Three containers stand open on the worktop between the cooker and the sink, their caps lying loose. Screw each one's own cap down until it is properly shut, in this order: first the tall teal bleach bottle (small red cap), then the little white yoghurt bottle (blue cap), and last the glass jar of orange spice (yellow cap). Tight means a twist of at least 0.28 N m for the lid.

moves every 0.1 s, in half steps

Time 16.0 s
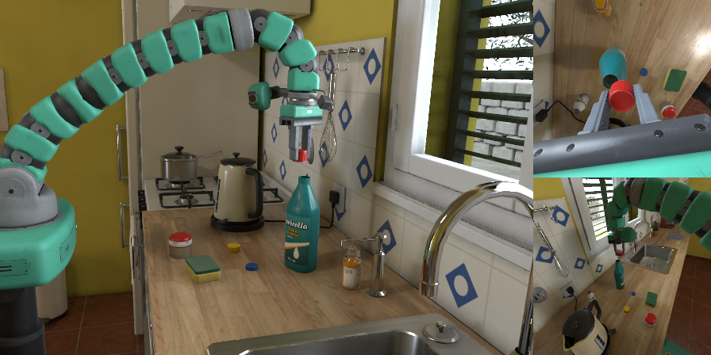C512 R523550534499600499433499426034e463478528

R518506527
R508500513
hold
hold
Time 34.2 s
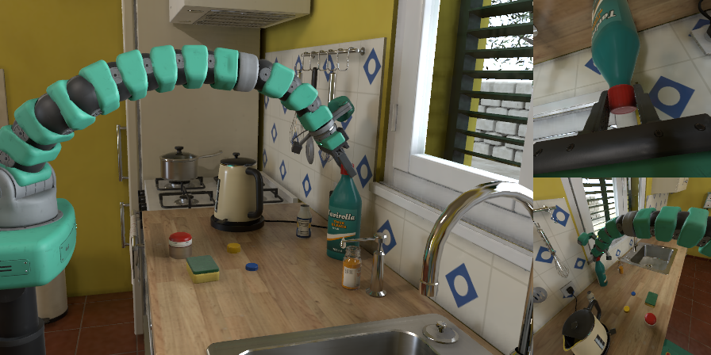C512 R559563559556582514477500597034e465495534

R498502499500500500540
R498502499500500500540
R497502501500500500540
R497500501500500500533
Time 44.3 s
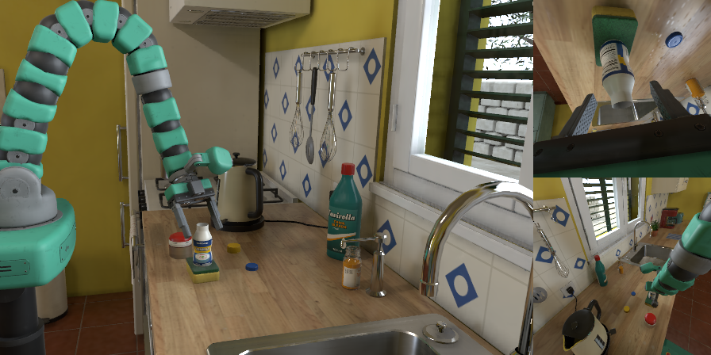C512 R466592519542581458575496566079e420481547

R530404513507476490500e441430448
R540414515508462498500e457436432
R543440522509450504500
R542466524509444508500
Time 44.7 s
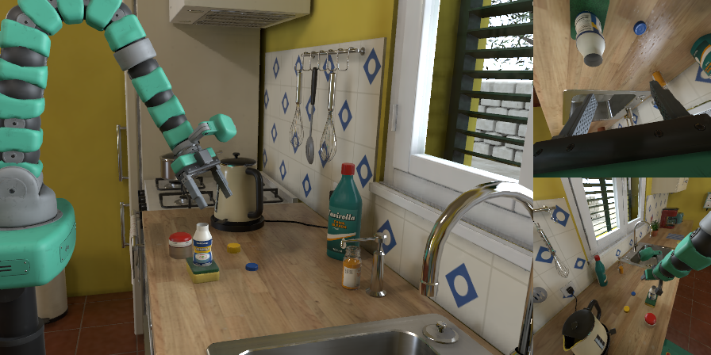C512 R474574522553581475555489583079e411467535

R542482526509438508500e513484431
R547490530510428507500
R545500530508420506481
R541512528508416506500
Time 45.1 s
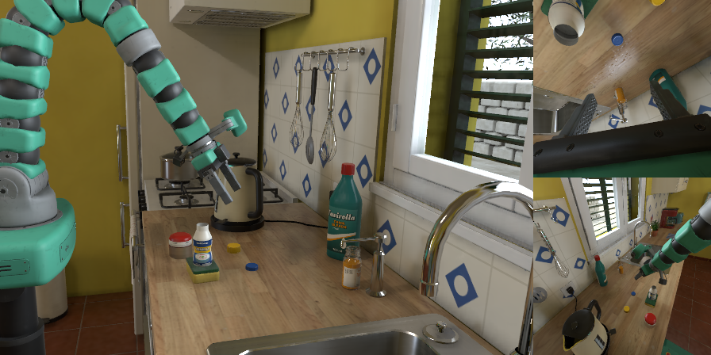C512 R484573529553585507508487599079e416466523

R539520521510416507500
R531530521503416509500e586534452
R523542516497418512500e590542489
R518552510487422515500
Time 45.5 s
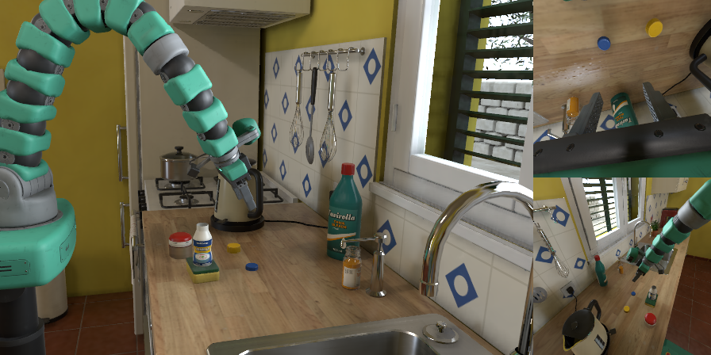C512 R491580533532589534450486586060e434472515

R515560506474426516500
R513572499461432515500
R509578494454438510500
R505584493457450510500
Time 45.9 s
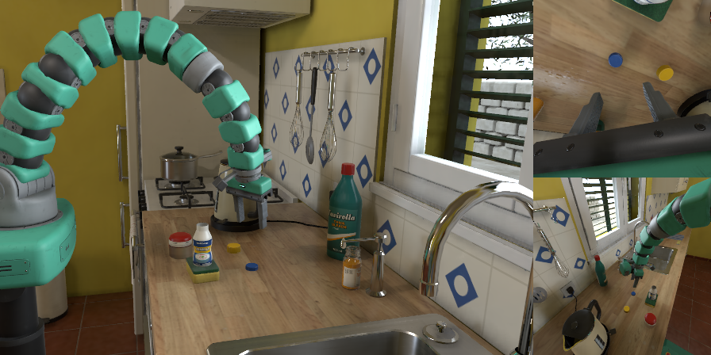C512 R495594534507598518415497552060e448486530

R503582492466464508500
R501566496479480505500
R495546497491494503500
R496524499
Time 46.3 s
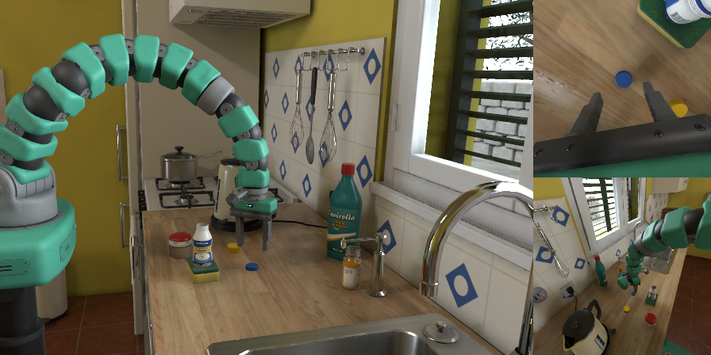C512 R495609533500600500407500537060e453499539

R498506499500500500500
hold
hold
R499514504
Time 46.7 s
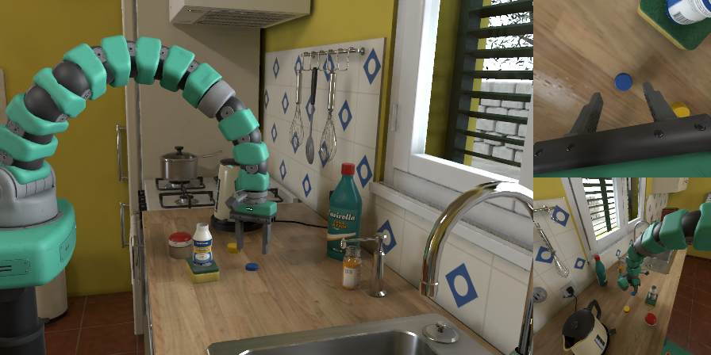C512 R495610533500600500407500537060e453500539

R498532506
R497542505
R496540502
R497532501
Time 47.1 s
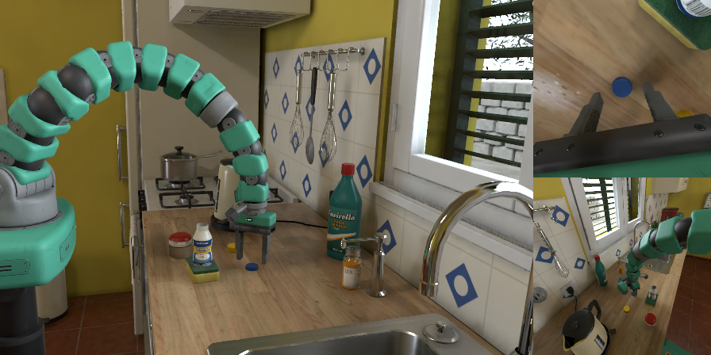C512 R494619534500600500407500537060e456506539

R498522499
R498512499
R500504500501500498460
R500500500501500498460
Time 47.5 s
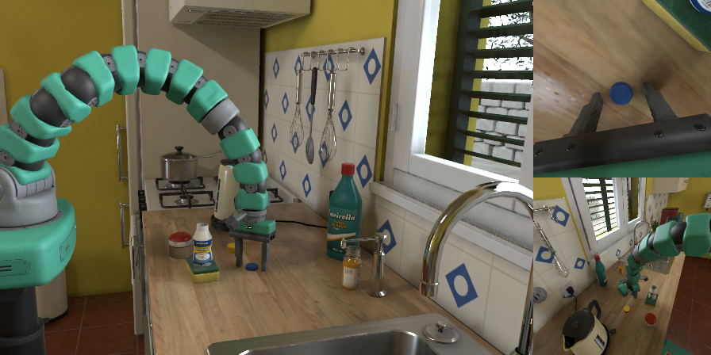C512 R494623534500600500407500537060e457508538

R500498500500500500460
R498498499500500500466
R498492499500498500500
R498472499500494500500e487486505
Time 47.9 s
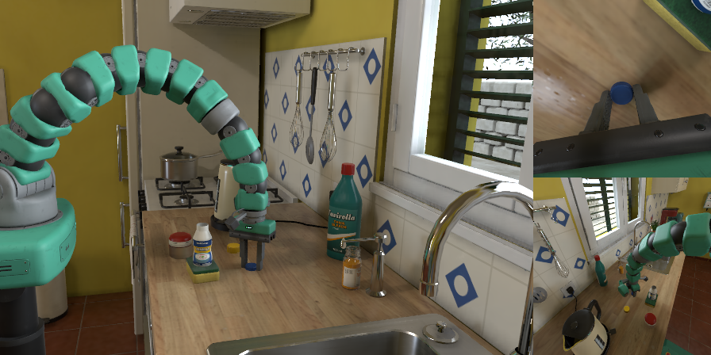C512 R494622534500600500407500536032e457508538

R497446498500484500500
R497410493498462499500
R484396492499436502500
R465402491498422503500
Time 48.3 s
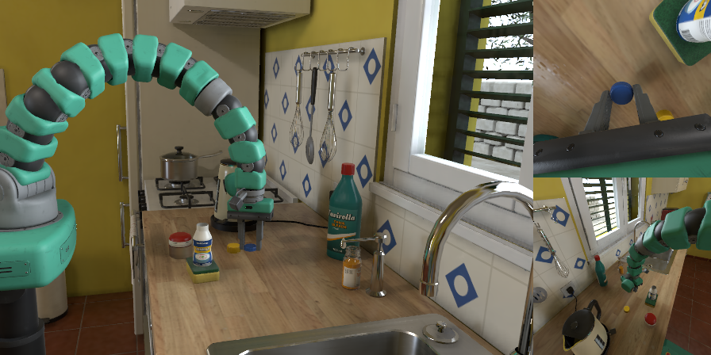C512 R492606533502600501400501508032e450496539

R455412484498414503500
R446418483498410503500
R437428479496412502500
R435436478496418502500e445438489
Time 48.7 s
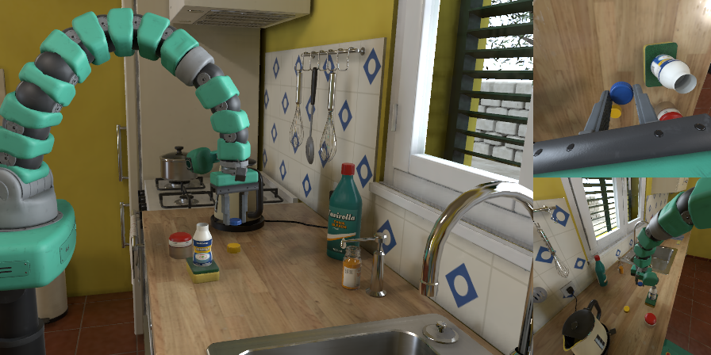C512 R482589529502600501416502446032e439479536

R429444473497424505500
R430458472498436503500e450450463
R430478472498448503500e455462452
R443494478498468503500e470478458
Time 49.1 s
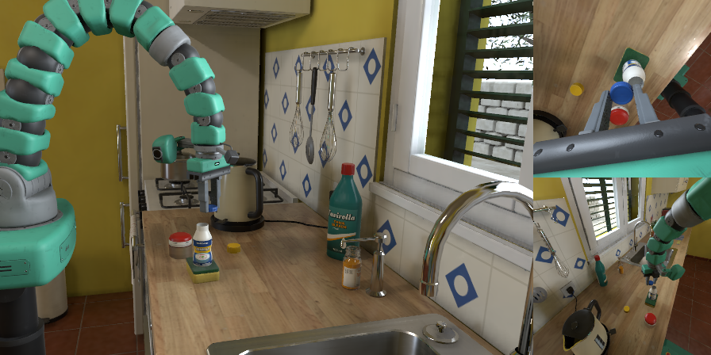C512 R467580523502600501452502412032e427468528

R460508485e489494470
R482508495499496502500e497502486
hold
hold
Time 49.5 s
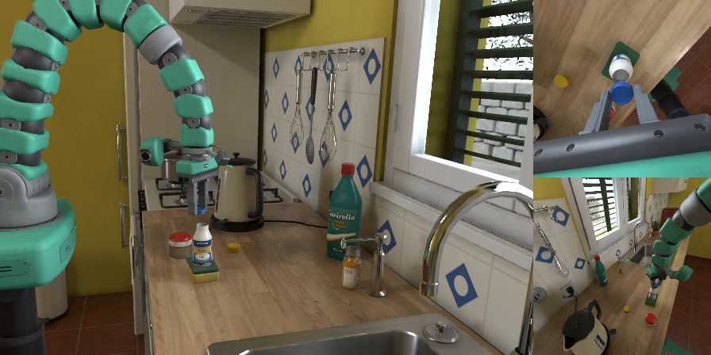C512 R461582522500600500457500410032e425467524

R498498499
hold
hold
R501500498
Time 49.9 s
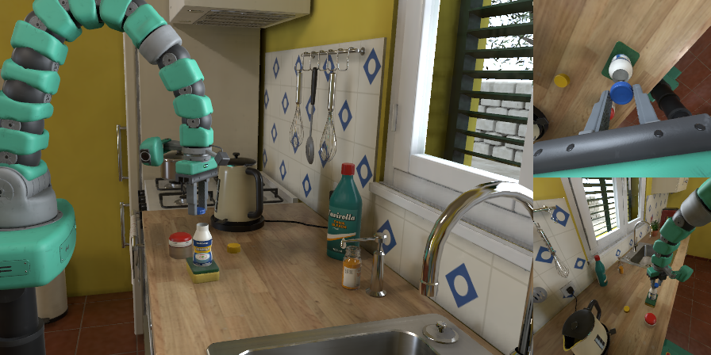C512 R461582522500600500457500410032e425467524

R504504498
R505506496
R505506496
R505506496e512506489
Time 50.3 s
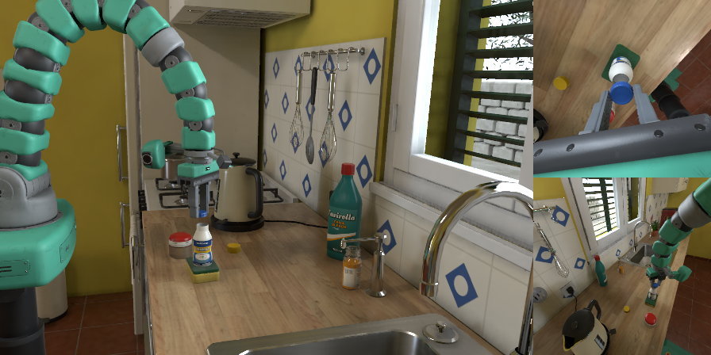C512 R463584521500600500457500410032e426468524

R507506497e512506489
R507508497e511506491
R505508496
R505506496
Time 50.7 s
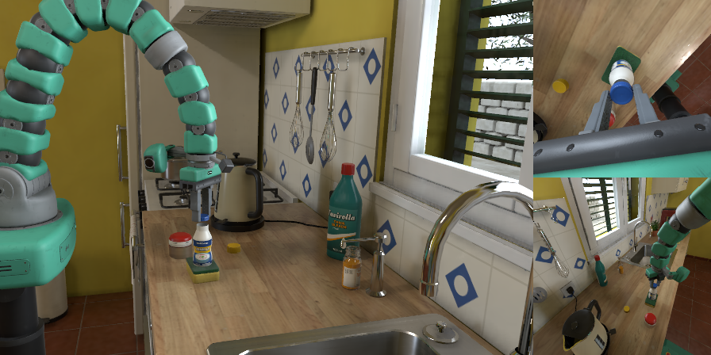C512 R464586520500600500457500410032e429469521

R503506499
R500508500
R500508500
R500508500
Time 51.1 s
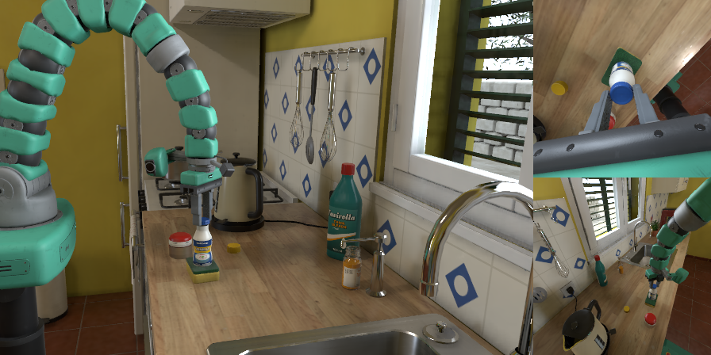C512 R464588520500600500457500410032e431471521

R499508502e507508490
R497508501
R498508499
R500512500
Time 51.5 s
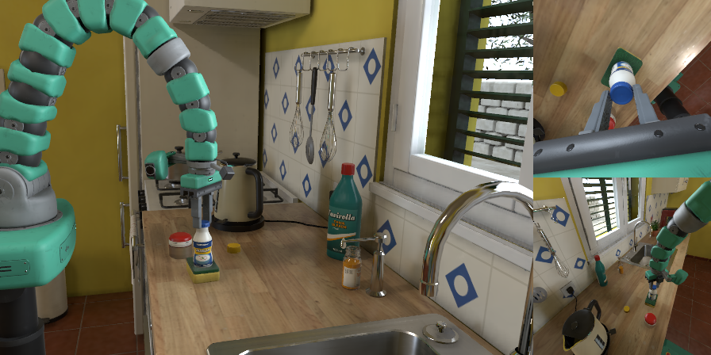C512 R464590520500600500457500410032e432472520

R500498500
hold
hold
hold
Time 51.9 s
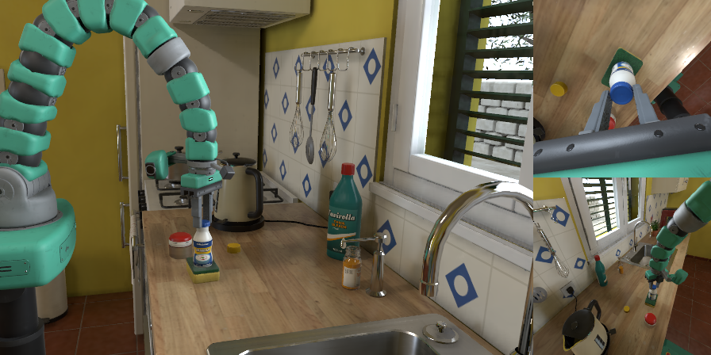C512 R464590520500600500457500410032e432472520

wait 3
R497500498
R497498498
R496496499
R497496501
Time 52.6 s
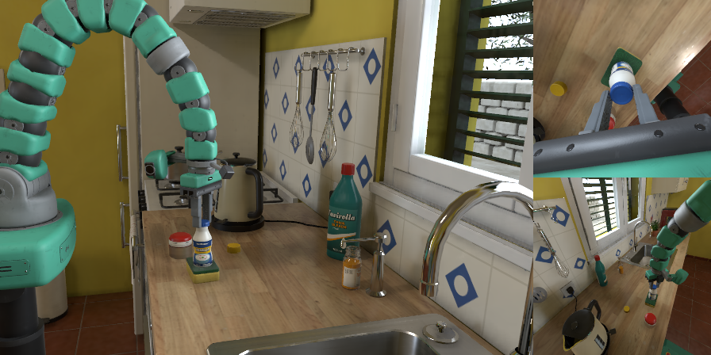C512 R464589520500600500457500410032e431472520

R498498499
R498504499
R498508499
R498512499
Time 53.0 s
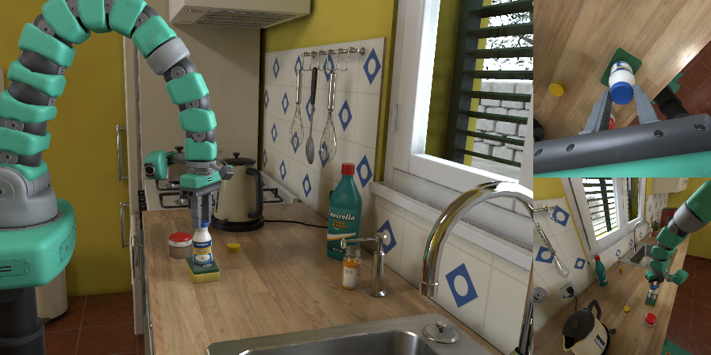C512 R464590520500600500457500410032e431472520

R500514500
R500494500
hold
hold
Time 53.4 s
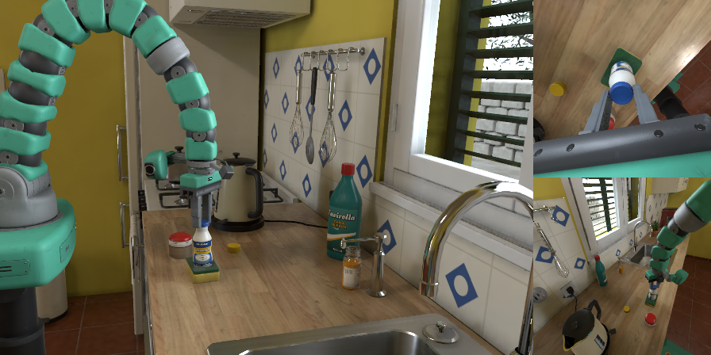C512 R464590520500600500457500410032e431472519

hold
hold
hold
R493486503
R488472504
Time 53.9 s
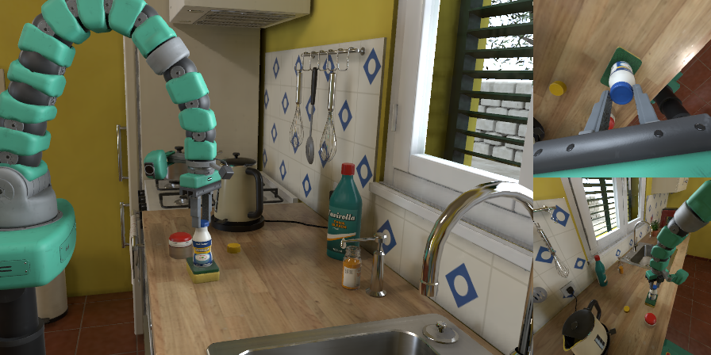C512 R464589520500600500457500410032e430471520

R488472504
R493480503
R496490502
hold
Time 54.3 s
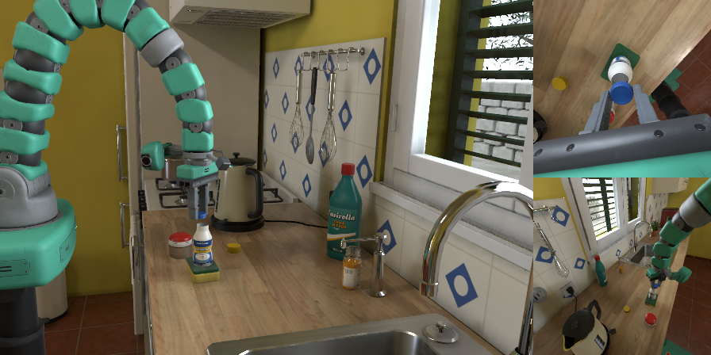C512 R462584521500600500457500410032e427468520

hold
hold
R501500498
R503504499
R506508499
